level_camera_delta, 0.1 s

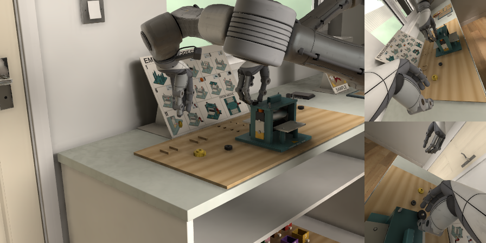R 212 365 1430, 0 100 1, -90 1 -43, 27, tips 15 29 134, 26 72 135, 7 72 135, -11 44 69. L -9 323 1184, 0 100 1, -27 1 -96, 29, tips 15 -28 134, 25 -74 135, 7 -74 135, -12 -74 131. Base. Camera 1281, -1 29 96, 100 3 0

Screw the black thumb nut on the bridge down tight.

R501501501500462500501t500500500i500499500m500500500r500500502 L500500502500500500500t500499500i500499500m500499500r500500500 B500500500
